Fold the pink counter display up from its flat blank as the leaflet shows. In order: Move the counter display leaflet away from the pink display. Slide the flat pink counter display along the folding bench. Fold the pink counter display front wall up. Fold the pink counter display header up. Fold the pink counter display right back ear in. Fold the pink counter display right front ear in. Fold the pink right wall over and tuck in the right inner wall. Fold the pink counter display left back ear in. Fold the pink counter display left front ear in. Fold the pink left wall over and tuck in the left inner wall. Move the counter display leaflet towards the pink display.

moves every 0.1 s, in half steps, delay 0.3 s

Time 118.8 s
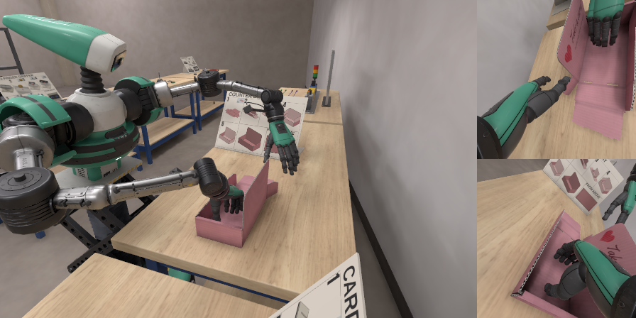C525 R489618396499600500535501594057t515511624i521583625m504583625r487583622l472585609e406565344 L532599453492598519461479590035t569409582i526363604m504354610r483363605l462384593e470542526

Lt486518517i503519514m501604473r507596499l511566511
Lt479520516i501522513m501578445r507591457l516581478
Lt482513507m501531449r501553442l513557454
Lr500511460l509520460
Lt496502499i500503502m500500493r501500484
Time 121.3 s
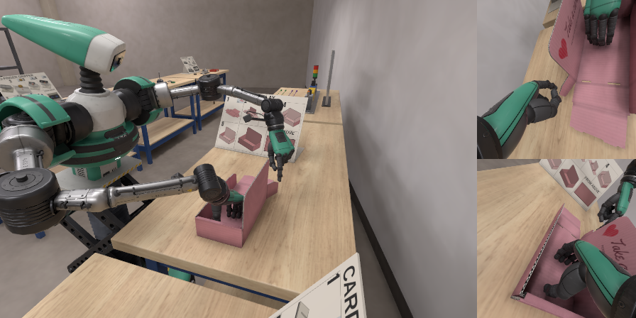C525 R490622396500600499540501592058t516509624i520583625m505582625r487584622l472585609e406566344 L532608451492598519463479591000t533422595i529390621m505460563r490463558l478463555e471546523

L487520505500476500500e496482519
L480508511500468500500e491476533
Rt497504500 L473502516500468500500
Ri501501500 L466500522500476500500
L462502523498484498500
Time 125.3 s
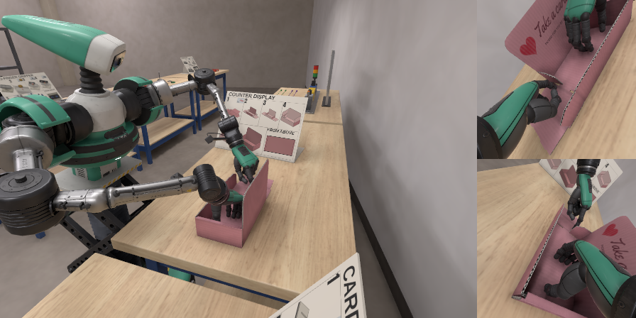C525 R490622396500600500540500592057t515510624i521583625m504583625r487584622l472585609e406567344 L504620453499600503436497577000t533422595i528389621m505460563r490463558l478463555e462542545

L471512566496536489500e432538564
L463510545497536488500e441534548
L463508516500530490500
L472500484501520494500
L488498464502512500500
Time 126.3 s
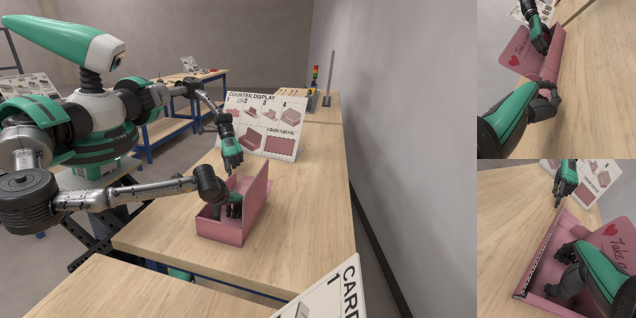C525 R490622396500600499540500592057t515511624i521583625m504583625r487584622l472585609e406567344 L493621471513599495479507598000t533422595i529390621m505460563r490463558l478463555e443553567

L548492467504522511500
L543494460504522511500i498499499
Rm500500501 L535496454504522511500
L525498447504522511500i499498499e544498429
Rt496507499i501500500 L515498446504522511500e540500428
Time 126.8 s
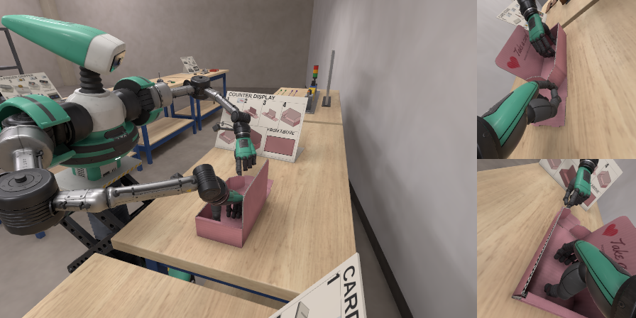C525 R490622396500600499540500592057t515511624i521583625m504583625r487584622l472585609e406567344 L504619464505600499495502600000t533422595i530391622m505460563r490463558l478463555e456551555

L504500444503524512500i500497499e534504429
L492500446503526512500i500498500
L482500453503526512500
L474500465502520508500i500498500
Rt497506500 L471500478499512504500
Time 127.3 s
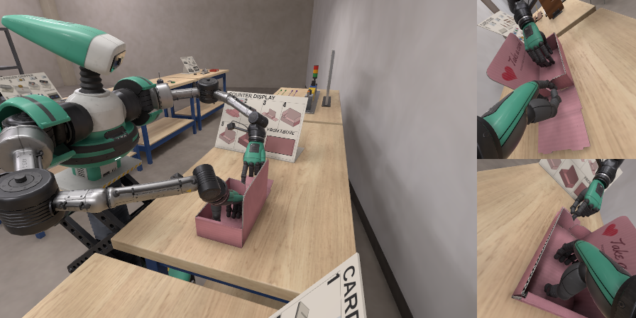C525 R490622396500600500540500592057t515511624i521583625m504583625r487584622l472585609e406567344 L509618451494600503517499598000t533422595i528391621m505460563r490463558l478463555e468551536

L477502489i501498499
L491502496i502497498
Rt497505501
Li501499499
Rt498505501i500501501 Li501501500
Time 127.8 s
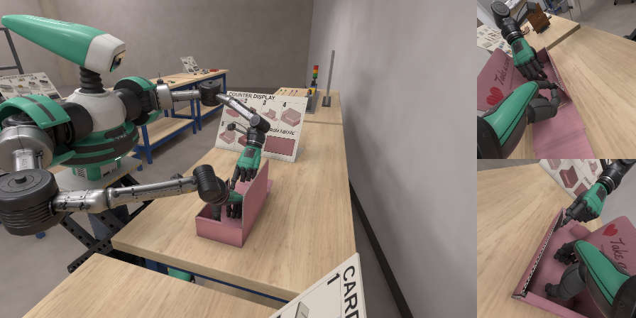C525 R490622396501600500540500592056t514512624i521583625m504583625r487584622l472585609e406567344 L501617443489599504532499595000t533422595i528389622m505460563r490463558l478463555e470553528

Ri499500500m500500501
Rt498504500
Li500501501
hold
Rt499503499m499500500 Li500502501
hold
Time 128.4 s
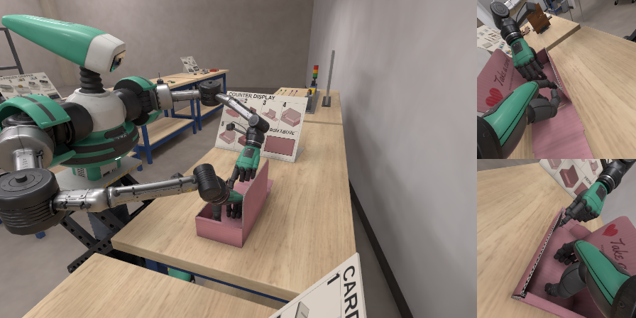C525 R490622396500600499540501592056t514512625i520582625m504583625r487584622l472585609e406566344 L501617443489599504532500595000t533422595i529389621m505460563r490463558l478463555e470552529

L505504497
Ri501501500 L507506496
Rm499500501
hold
Rt499503501
L504500501
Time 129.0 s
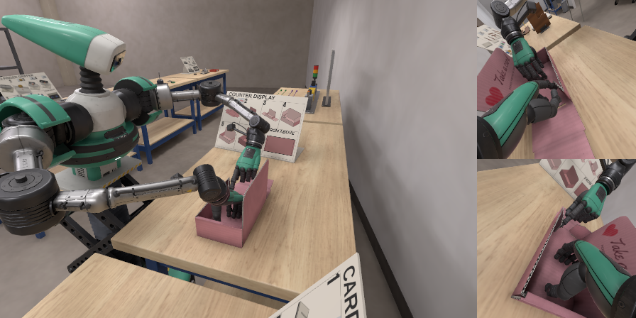C525 R490622396500600500540500592056t514511624i520583625m504583625r487584622l472585609e406567344 L502618443489599504532500595000t533422595i529391621m505460563r490463558l478463555e470553528

Rt500503501 L518496517499496496500
L532492534498494492500
L535492548498496490500e487490536
Rt500502500 L531494557497498488500e485492542
L530496561496496489500i500499500e482498547
L530498563496494493500e479502545
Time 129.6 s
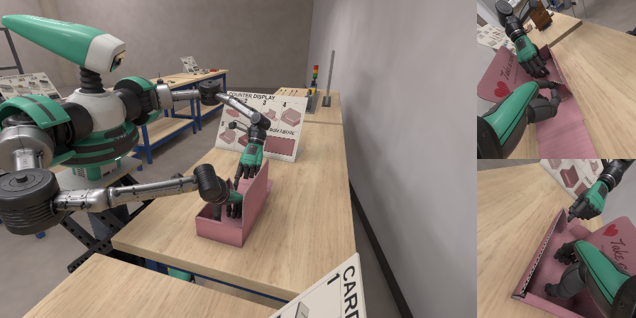C525 R490622396500600499540501592056t514511624i521583625m504583625r487584622l472585609e406566344 L506616448493600503529499596000t533422595i529391622m505460563r490463558l478463555e469552531

Rm500501501 L538504574495484497500e474502549
Rt501502500i499500500 L545512584494476499500
L549516592494472501500
Ri499499501 L546516590494470501500
Rt501502501 L538512574496474501500
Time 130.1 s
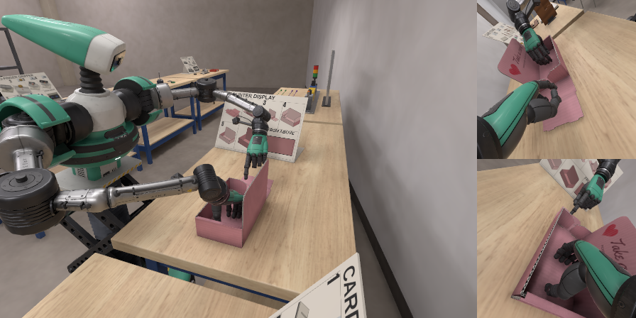C525 R490622396500600499540500592056t514511624i521583625m504583625r487584622l472585609e406566344 L515615466500600498520502598000t533422595i529390621m505460563r490463558l478463555e464552544

L530510553496482501500
Rt501502501 L518506527498490500500
L510504508
Rt501501500i500500499m499502500 L504502499
hold
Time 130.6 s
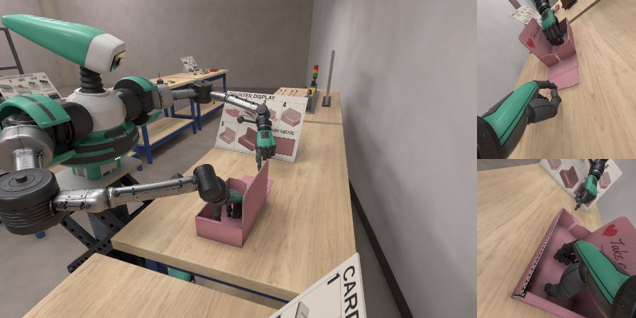C525 R490622396500600500540500592056t515511625i521583626m504582626r487584622l472585609e406567344 L524618486500600493498507600000t533422595i529390621m505460563r490463558l478463555e457555554

hold
Ri501499500
L503510495
L503526493e503498495
L501534494
Rm500502501 L503528495
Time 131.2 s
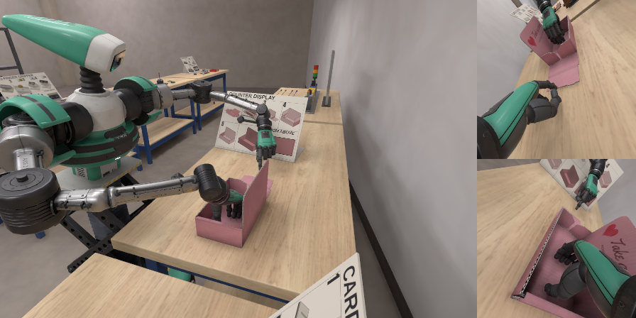C525 R490622396500600499540501592057t515511624i521583625m504583625r487584622l472585609e406566344 L524619486501600493498507600000t533422595i529390621m505460563r490463558l478463555e457556554

Rt501500500 L502524498
L504520499
Rt501500501 L502516500
Ri500499501 L502512500
hold
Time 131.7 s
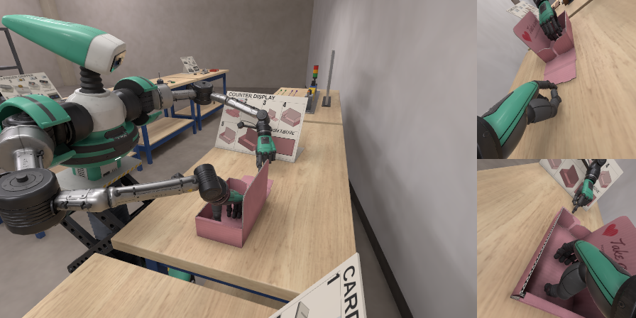C525 R490622396500600499540501592057t515511624i521583625m504583625r487584622l472585609e406566344 L524625485500600493498507600000t533422595i529390621m505460563r490463558l478463555e458557553

hold
Rm500502501 Li500502501
L501508494
L497506484i499503501
Ri499500500 L495506478
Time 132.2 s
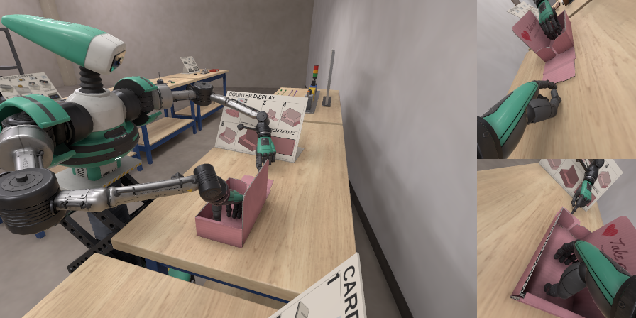C525 R490622396501600499540500592056t515511625i521583626m504583626r487584622l472585609e406566344 L524626486501600492498508600000t533422595i529388621m505460563r490463558l478463555e458557553

Rt501500500 L495504475i500502500
L495504478
Ri499500499
Li502497499
L498510490i503495498
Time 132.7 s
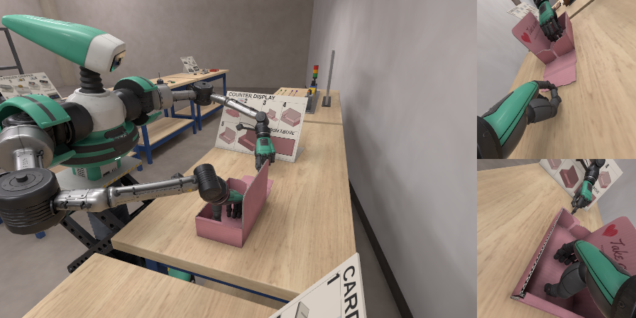C525 R490622396501600499540500592056t515511625i521582626m504583626r487584622l472585609e406567344 L523625482501600492497508600000t533422595i527395623m505460563r490463558l478463555e458557553

Rt501500500i501501500 Li503494498
L499510494i504493498
L500508500i504491498
Rm500503501 L502504502500502502500i504491497
L502498498492502500500i504491497
Rt500501500 L499492494482502500500i504491496
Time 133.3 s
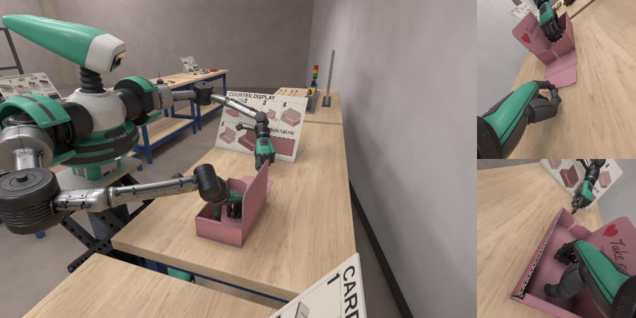C525 R490622396501600499540500592057t515510624i521583625m504582625r487584622l472585609e406567344 L523625482501600492497508600000t533422595i527397623m505460563r490463558l478463555e458557553

Rm499504501 L496488491475502499500
L496484482477504499500i504490496
L493480475484508501500
Ri500501501 L491478467492516502500
Rt500502501 L489478459500522502500i505489496
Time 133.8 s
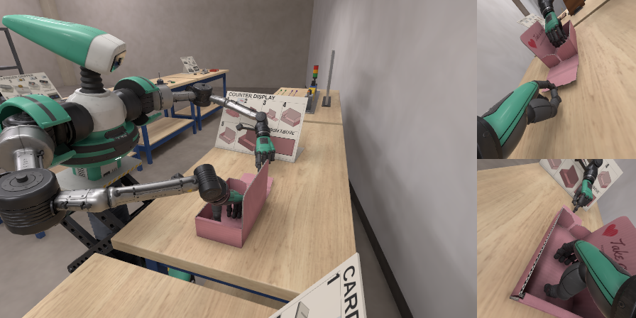C525 R490622396501600499540500592057t515510624i521583625m504582625r487584622l472585609e406567344 L523624482501598480497520598000t533422595i528394622m505460563r490463558l478463555e456559555

L494478462506522499500i503493497e523486473
L494478464508522498500i502494498e522482471
L496480474506518501500
L499492484i499498499
Li499500500
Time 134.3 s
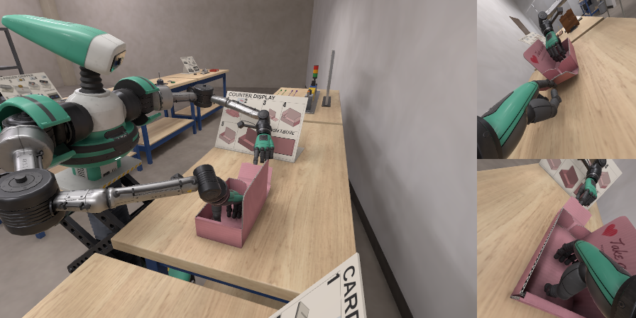C525 R490622396501600500540500592057t515511624i521583626m504584625r487584622l472585609e406567344 L520617474498597474511526596000t533422595i532384619m505460563r490463558l478463555e459559552

hold
Li499500500
Lt500501501i497505502m500500501
Ri500500499m500502500 Lt499513514i496507503m500502510r500502503
Lt494540529i496506503m500492538r500504521l501504512
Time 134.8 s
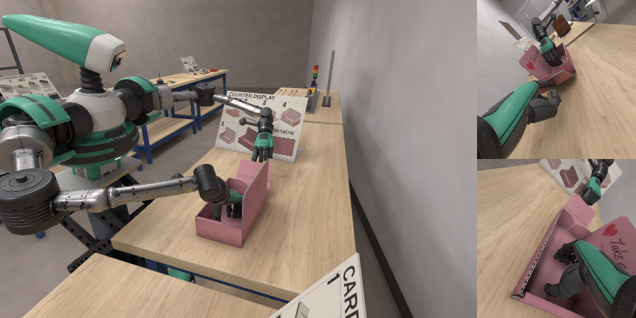C525 R490622396500600500540500592057t515511625i521583626m504584625r487584622l472585609e406567344 L520615471496597477518524595000t533422595i531383619m505460563r490463558l478463555e461558548

Lt488564529i496506503m499464556r498478555l500496538
Lt487568517i496504503m501441549r497442560l496464552
Rt500500499 Lt487551502i497502501m501449524r498429539l490434536
Rm500501501 Lt492530496i497502501m497465505r499448510l493440512
Ri500499501 Lt495515496i497501500m498483499l499465495
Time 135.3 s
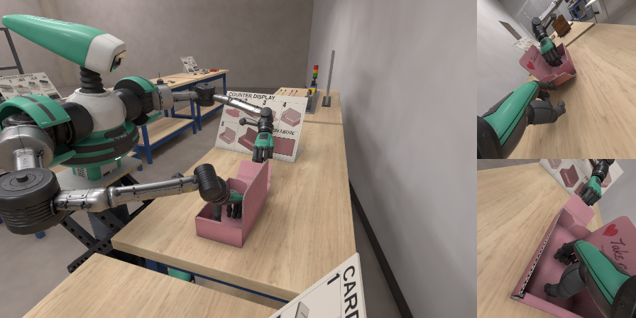C525 R490622396500600499540501592057t515511625i521583625m504584625r487584622l472585609e406566344 L520615471496597477518524595019t528456622i527391623m505454601r490466583l480467569e461558548

Rt500501501 Lt499508498m498486499r500493498l502488494
Ri500500501 Lt500504499m499490499l502494497
L503500497t500494501i500501500m500501500r500501499l501501500
L501494485498504500500t500489501i500503500m500512500r500508500l500507504
L498488474498508500500t500492501i500504500m500514500r500513500
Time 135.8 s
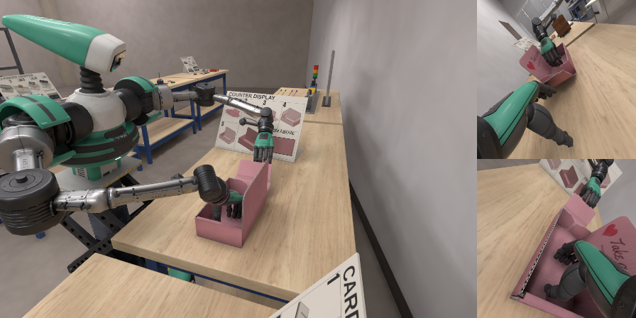C525 R490622396501600500540500592058t515510624i521583625m504583625r487584622l472585609e406567344 L520615471496597477518524595096t515511623i521397625m504395625r487395622l471399604e461558548

Rm501501501 L497486466498508500500t500495500i500506499m500511500r500511500
L499484466500508500500t500495500r500505500l500503501
L498486470500510502500m500505500r500505500l500504502
L498486472500510502500t500495500i500505499m500505500r500505500l500503501
L498486474500510500500t500495500i500503500m500505500r500505500l500505502
